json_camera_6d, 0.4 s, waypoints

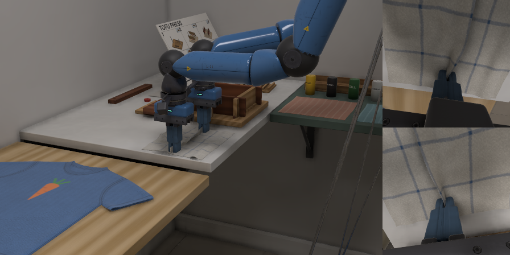R 38 0 1555, 1 95 32, -88 -14 45, 2. L -44 52 1404, 1 95 31, 89 14 -44, 3. Base. Camera 506, -1 -95 -32
{"right": {"position": [0.038, 0.000, 1.555], "rotation": [-0.469, 0.287, -0.835, -0.883, -0.138, 0.449], "gripper": 0.002}, "left": {"position": [-0.044, 0.052, 1.404], "rotation": [0.463, -0.280, 0.841, 0.886, 0.137, -0.442], "gripper": 0.003}, "base": [0.000, 0.000, 0.000]}

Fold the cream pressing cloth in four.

{"right": {"position": [0.035, -0.006, 1.554], "rotation": [-0.469, 0.287, -0.835, -0.883, -0.137, 0.449], "gripper": 0.000}, "left": {"position": [-0.048, 0.044, 1.403], "rotation": [0.463, -0.281, 0.841, 0.886, 0.135, -0.443], "gripper": 0.000}, "base": [0.000, 0.000, 0.000]}
